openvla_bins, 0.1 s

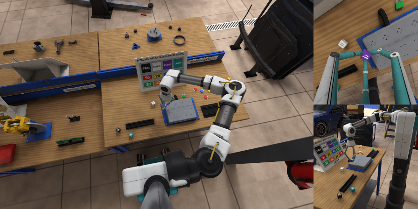R 63 2 1131, 1 42 91, 70 65 -30, 26, tips 0 -18 197, 18 9 198, -18 9 199. Base. Camera 1139, 0 -41 -91

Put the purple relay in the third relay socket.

141 125 129 127 118 105 16 128 127 129 128 129 128 129 129 128 128 128 128
